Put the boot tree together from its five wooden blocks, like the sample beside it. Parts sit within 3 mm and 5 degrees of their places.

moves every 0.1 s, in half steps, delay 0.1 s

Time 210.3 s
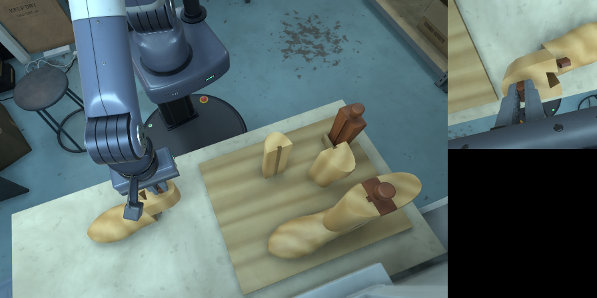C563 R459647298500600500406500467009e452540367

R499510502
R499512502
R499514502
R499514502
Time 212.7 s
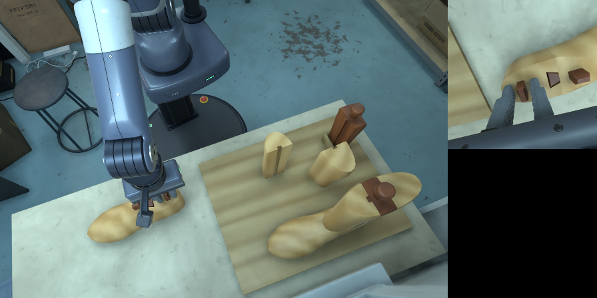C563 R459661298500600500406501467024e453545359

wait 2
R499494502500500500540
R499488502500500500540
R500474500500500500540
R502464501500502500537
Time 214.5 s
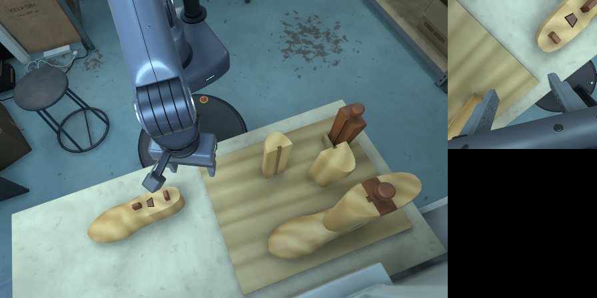C563 R479639305500600500402500518070e458537374

R545478518500532500500
R545480518500534500500
R545484518499534497500
R547490519499532497500
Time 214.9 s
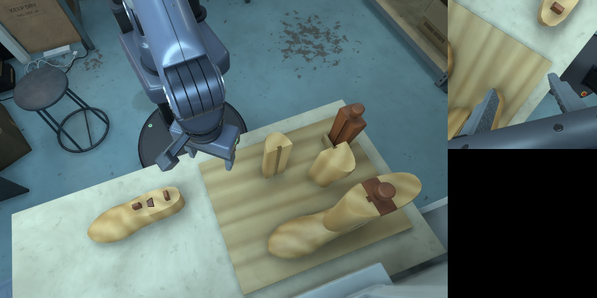C563 R489635309500600500409500542070e461535378

R546496517499532497500
R546500517498532499500
R548502518498532499500
R547502519499532497500
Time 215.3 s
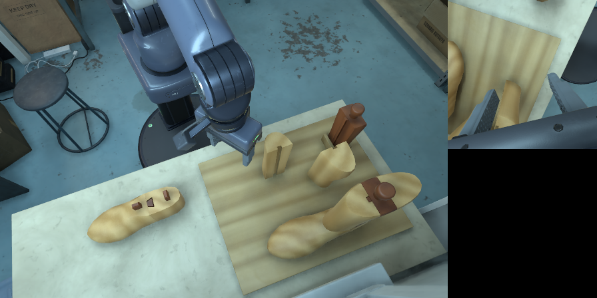C563 R499634312501600499422501562070e464535380

R548502518499534497500
R546502517498534499500
R548502518498534499500
R546502517499532497500
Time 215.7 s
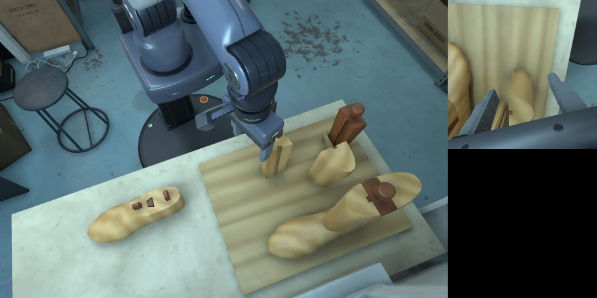C563 R509635316501600497440503580070e467536380

R543502517499530497500
R538502514499526497500
R532500513498522499500
R525500509500518500500
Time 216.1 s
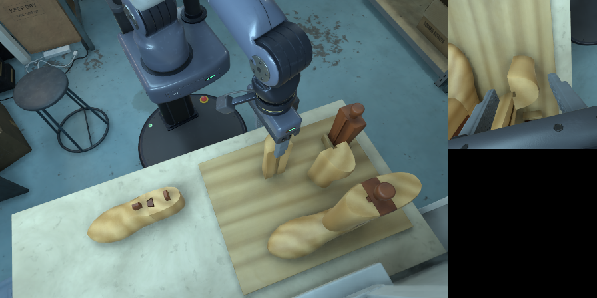C563 R518635319502600496458504591070e471537380

R515500506500512500500
R510500503501506498500
hold
R499500502500502500500
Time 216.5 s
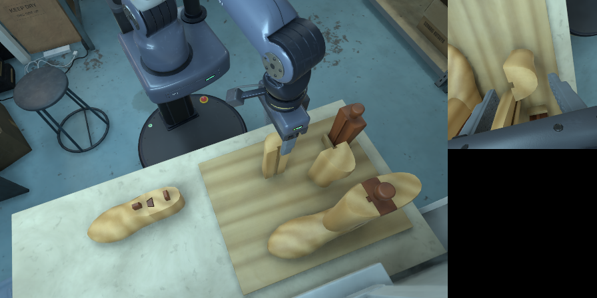C563 R522635320501600497466504594070e473537380

hold
hold
R497500501
R497502501
R497506501
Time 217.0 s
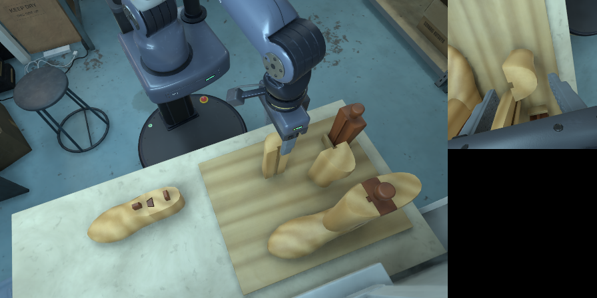C563 R522636321501600496467504594070e473537380

R497512501
R497518501
R497520501
R497524501
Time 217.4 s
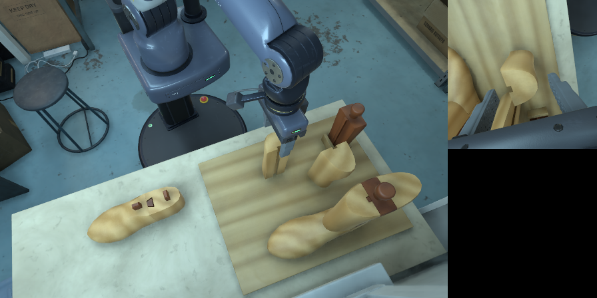C563 R522639321501600497466504594070e474538379

R497526501
R498526499
R497526501
R499524502
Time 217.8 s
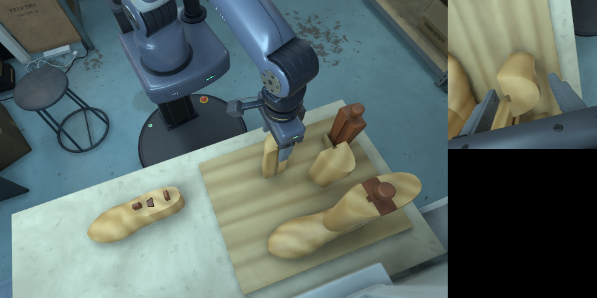C563 R522645320501600497466504594070e476539377

R500520500
R500518500
R497514501
R497508501
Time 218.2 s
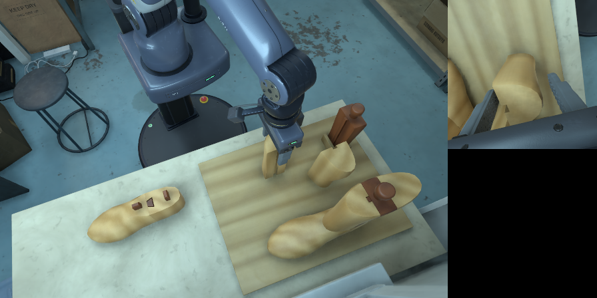C563 R522649321501600496466504594070e477541375

R497504501
R497502501
hold
hold
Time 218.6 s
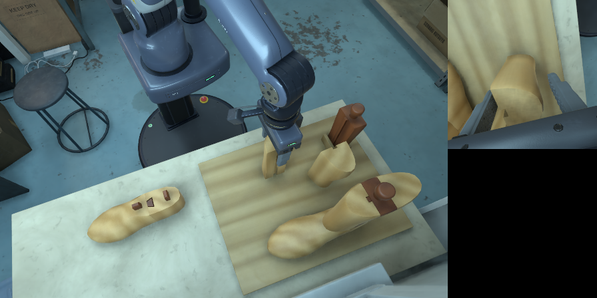C563 R522650321501600496466504594070e478541375

R499498502500500500460
R499498502500500500460
R498500499498500499460
R498500499498500499460
R497498501500500500460
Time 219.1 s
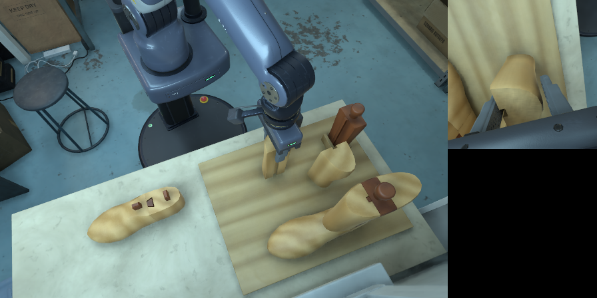C563 R522651320501600496466504594046e478541375

R499498502500500500490
R499498502500500500490
R499498502500500500490
hold
R497498501
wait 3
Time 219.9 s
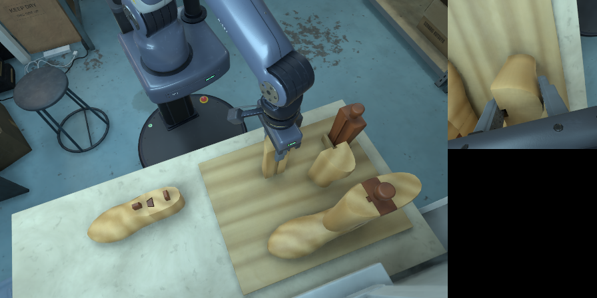C563 R522651321501600496466504594045e478541375

R497494501
R497490501
R498482499
R498474499
R496466500500498500500
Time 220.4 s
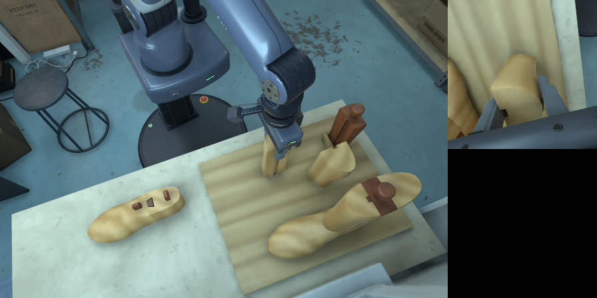C563 R522648320501600496466504594045e477540376

R489462499500494500500
R478460494500486500500
R467462489500480500500
R456464484500474500500
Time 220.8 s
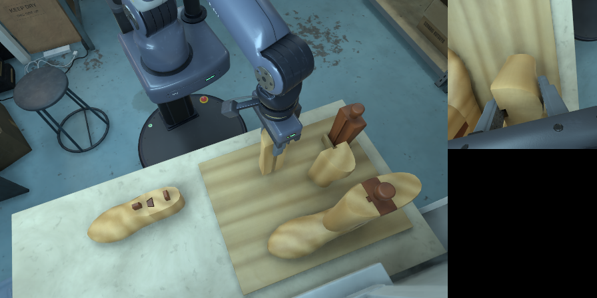C563 R519640320501600496460504591045e474538379

R447466480500468500500
R444466482500466500500
R444468482500466500500
R444468482500466500500
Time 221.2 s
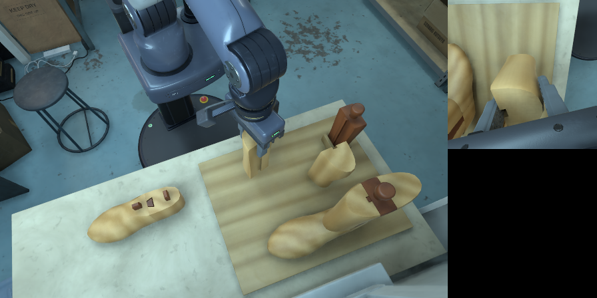C563 R508634315502600497439504579045e467536381

R445466480500466500500
R445466480500466500500
R445468480500466500500
R442474481500466500500
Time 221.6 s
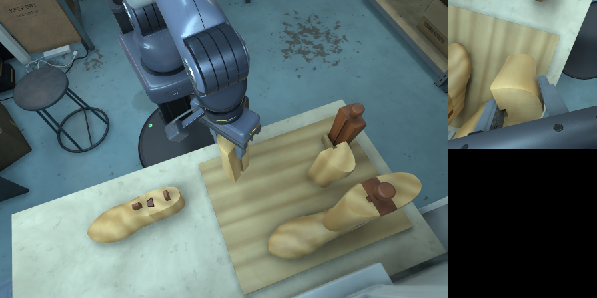C563 R496627311504600498421504561045e462534383

R442480481500466500500
R440486480500466500500
R438492479500466500500
R436496480499466502500
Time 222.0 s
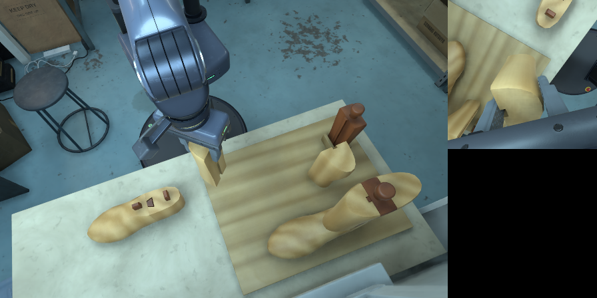C563 R483623307504600499408504539045e457533383

R438498479499468502500
R437498478500466500500
R435498477500466500500
R435498477500466500500
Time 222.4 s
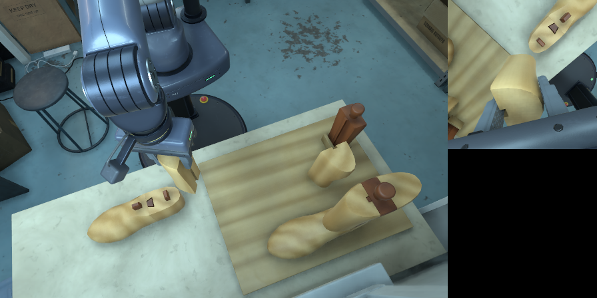C563 R470623302504600500401504515045e454534380

R437498478500466500500
R438498479500466500500
R438500479499466502500
R440500480499468502500
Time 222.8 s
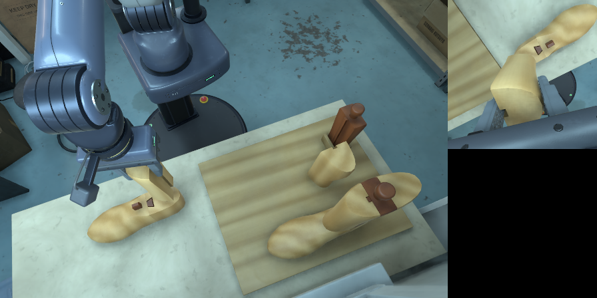C563 R456623297505600501401505489045e450535376

R445500483500472500500
R453504485500478500500
R463510488500484500500
R474514492
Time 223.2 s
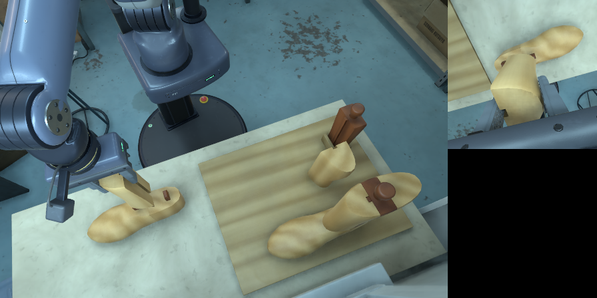C563 R445624293504600502405504470045e446537372

R483516497
R489512499
R494506499
hold
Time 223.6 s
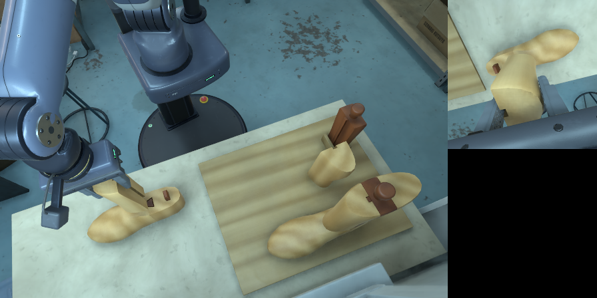C563 R442627292504600502405504468045e445538370

R499498502
R499498502498498499500
hold
R499498502500500500500
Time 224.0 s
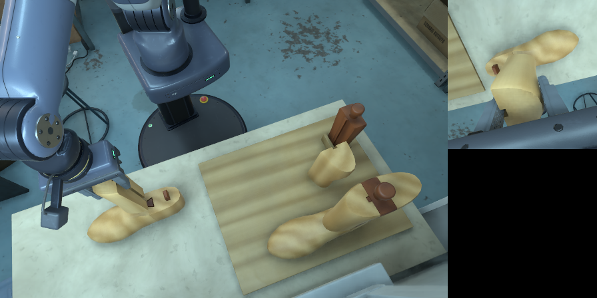C563 R442628292504600501406505467045e445538370

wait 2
R502498501
R502502501
R500504500
R500504500
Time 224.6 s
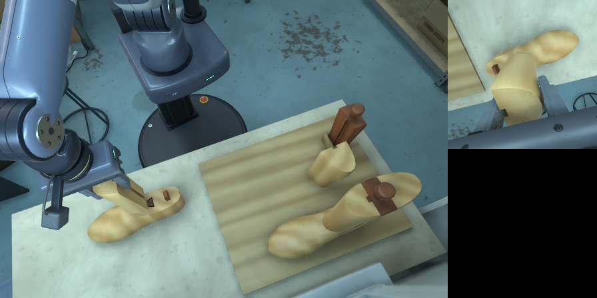C563 R442628292504600502406504467045e445538369

R500504500
R500504500
R499504502
R499504502
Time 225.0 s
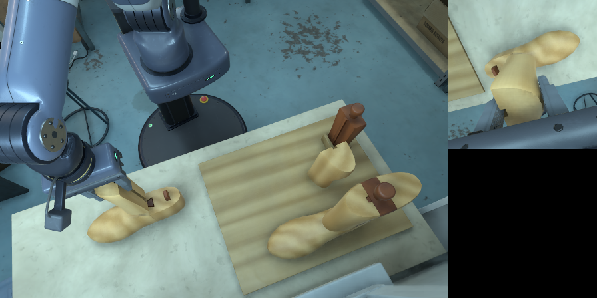C563 R442630292504600502406504467045e445539369

R499506502
R501504503
R501502503
R499500502
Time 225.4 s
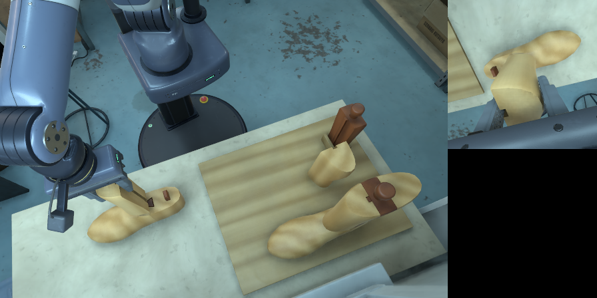C563 R442631292504600502406505467045e445539368

R500500500
hold
hold
R499498502
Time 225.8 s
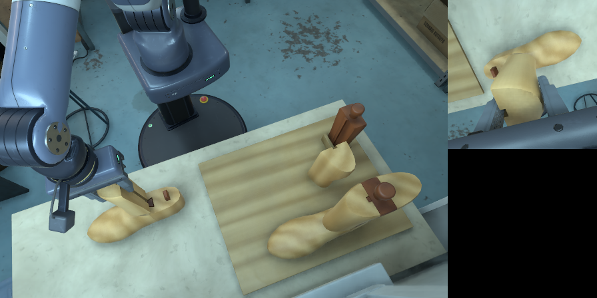C563 R442632292504600502406504467045e445539368

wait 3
R501500503
R501502503
R499504502
R500506500
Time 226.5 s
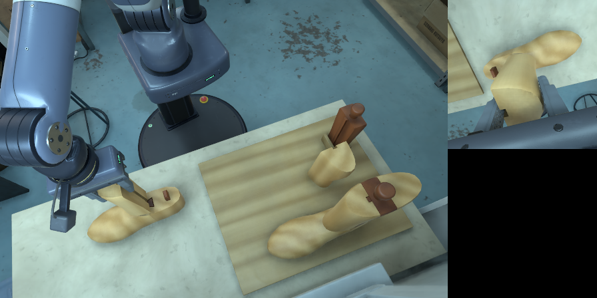C563 R442632292504600502406504467045e445539368

R500506500
R499506502
R499506502
R499506502
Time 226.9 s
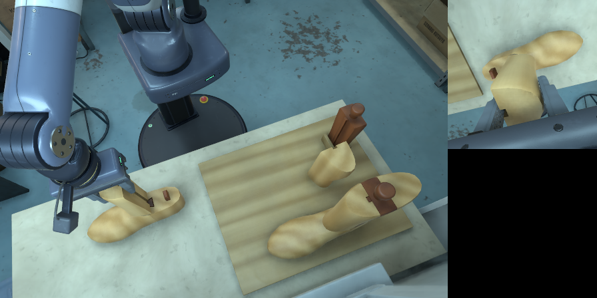C563 R442634292504600502406505467045e445539367

R501504503
R501502503
hold
hold
hold
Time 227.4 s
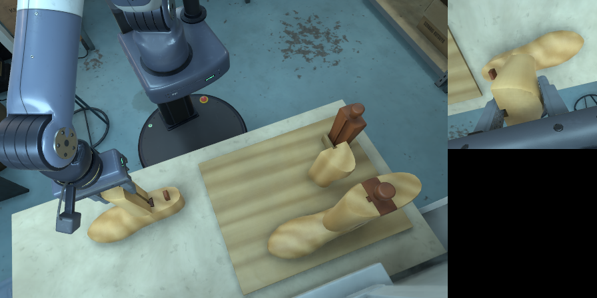C563 R442635292504600502406504467045e445540367

R499500502500500500515
hold
hold
hold
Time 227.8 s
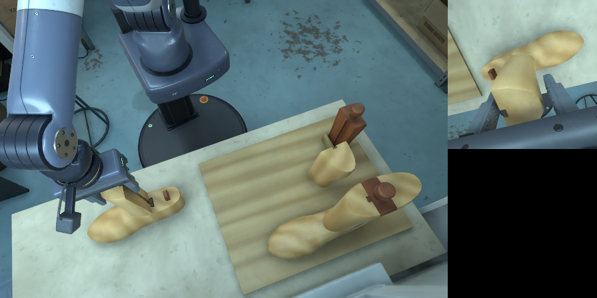C563 R442635292504600502406504467060e445540367

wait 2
R499494502500500500522
R499490502
R500480500
R500470500
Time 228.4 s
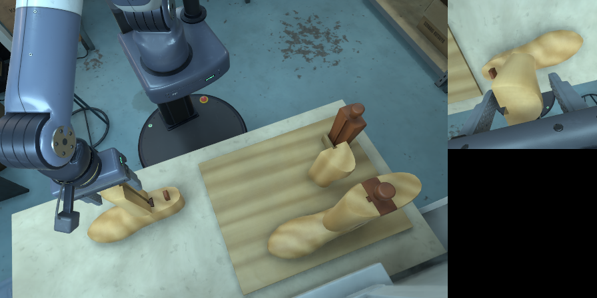C563 R442634292504600502406504467076e445539367

R498460499
R498452499
R503446502500502500500
R516448504500506500500
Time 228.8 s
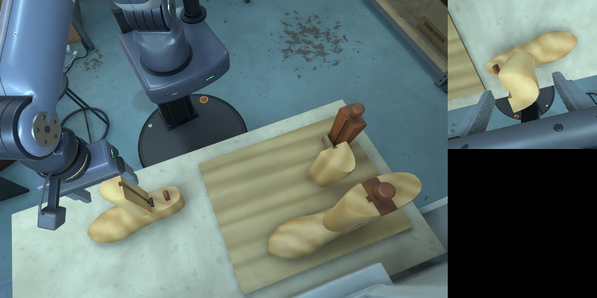C563 R442625292504600502406504468082e445538370

R539460508500516500500
R559478513502524501500
R573490513501528503500
R578494512501530503500
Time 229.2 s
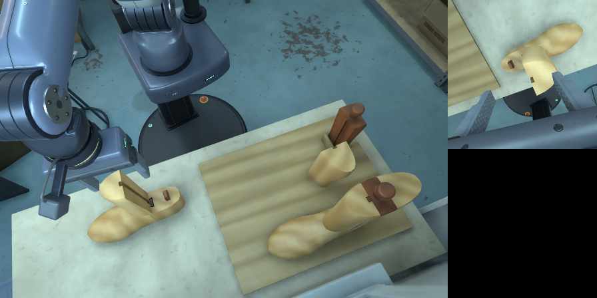C563 R451618293503600502402504480082e448536374

R580494513502530501500
R577496514500530500500
R579496515500530500500
R579496515502532501500
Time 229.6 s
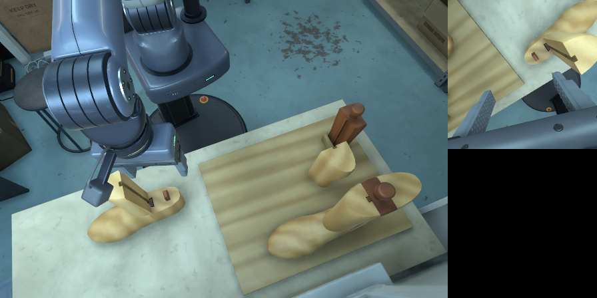C563 R468617296502600501400502503082e453536376

R582498514502532501500
R579502515500532500500
R580506517500532500500
R578508516502532501500
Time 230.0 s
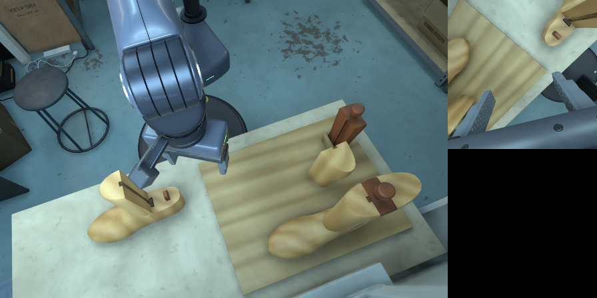C563 R486617299501600501404501527082e459536376

R579506515501532503500
R579506515501532503500
R578506516500532500500
R577506514500532500500
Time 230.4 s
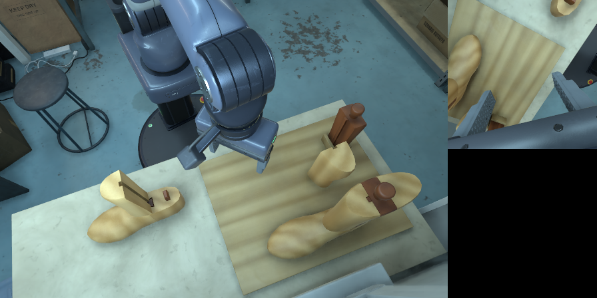C563 R503619302499600502413498549082e466538374

R576506515500530500500
R578506516500530500500
R580506517502532501500
R579508515502532501500
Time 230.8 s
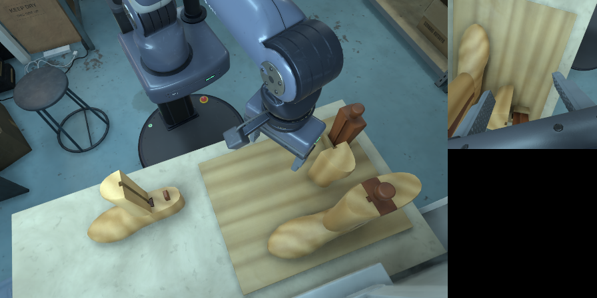C563 R520620305499600502427498568082e473541372

R577508514500532500500
R579508515500532500500
R576508515502532501500
R574510516502532501500
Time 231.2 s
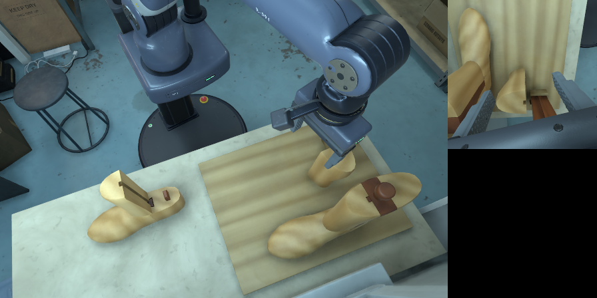C563 R538622308498600503445496584082e483546369

R564516513500526500500
R555522508500520500500
R537532503500512500500
R522538498
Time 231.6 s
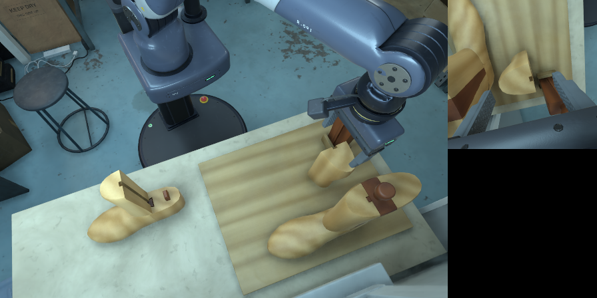C563 R551627310498600504461495592082e492553367

R513536498
R508528498
R505518498
R503510499
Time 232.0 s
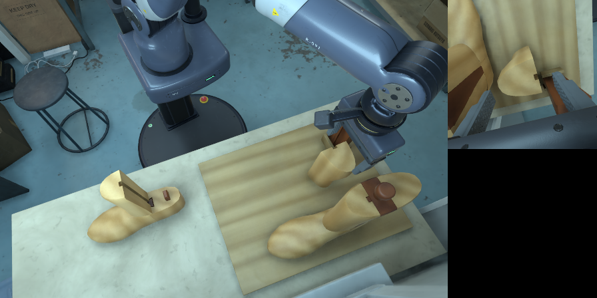C563 R554634310498600504462495592082e496557365

R500504500
hold
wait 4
R495498502
hold
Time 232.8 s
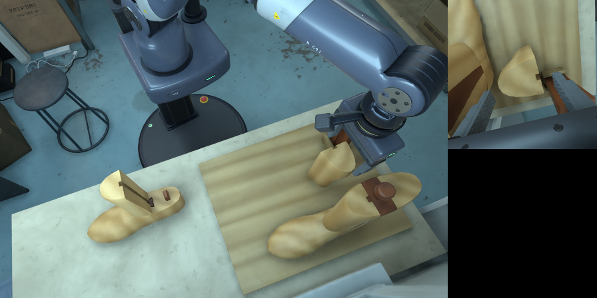C563 R555635309498600504462495592082e496557364

hold
hold
hold
R499502502
R500506500
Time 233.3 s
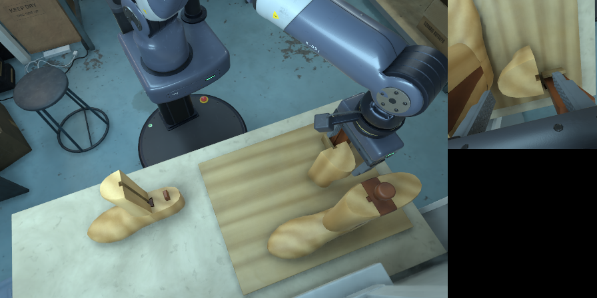C563 R555635309498600504462495592082e496557364

R498510499
R498512499
R498516499
R498518499
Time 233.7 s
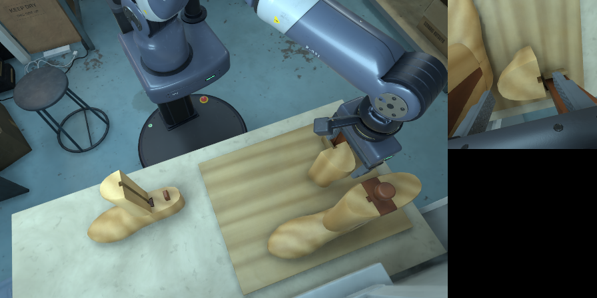C563 R555638309498600504462495592082e497558364

R496520500
R496522500
R498522499
R500522500
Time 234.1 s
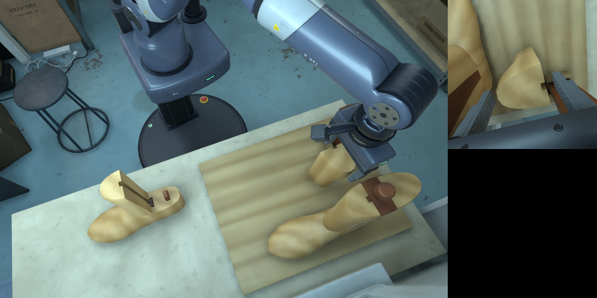C563 R555643309498600504462495592082e497559363

R499520502
R497518501
R497518501
R497514501
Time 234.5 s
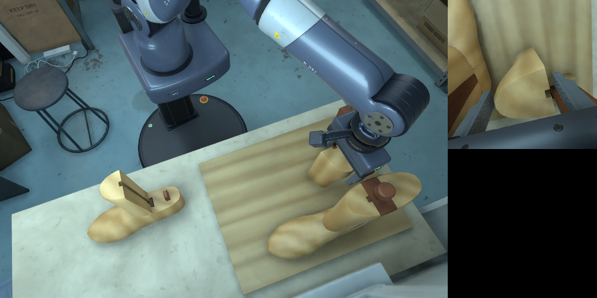C563 R555648309498600504462495592082e498561362

R497512501
R497506501
R497502501
hold
